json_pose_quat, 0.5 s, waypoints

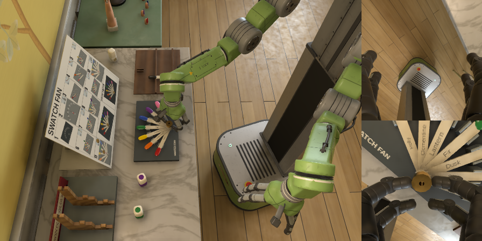R 517 -55 839, 0 0 -100, 51 -86 1, 23, tips 18 -19 131, 18 20 131, -18 16 130, -18 -16 130. L 386 397 1014, 16 -2 -99, 61 -79 12, 126, tips 18 74 147, 18 -74 147, -18 -74 147, -18 74 147. Base. Camera 704 535 1898, -18 -48 -86, -95 32 2
{"right": {"position": [0.517, -0.055, 0.839], "rotation": [0.002, 0.965, 0.263, 0.001], "gripper": 0.023, "thumb": [0.018, -0.019, 0.131], "index": [0.018, 0.020, 0.131], "middle": [-0.018, 0.016, 0.130], "ring": [-0.018, -0.016, 0.130]}, "left": {"position": [0.386, 0.397, 1.014], "rotation": [0.036, 0.942, 0.325, 0.074], "gripper": 0.126, "thumb": [0.018, 0.074, 0.147], "index": [0.018, -0.074, 0.147], "middle": [-0.018, -0.074, 0.147], "ring": [-0.018, 0.074, 0.147]}, "base": [0.000, 0.000, 0.000]}

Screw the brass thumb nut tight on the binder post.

{"right": {"position": [0.517, -0.055, 0.838], "gripper": 0.026, "thumb": [0.018, -0.021, 0.130], "index": [0.018, 0.021, 0.131], "middle": [-0.018, 0.007, 0.131], "ring": [-0.018, -0.007, 0.130]}}
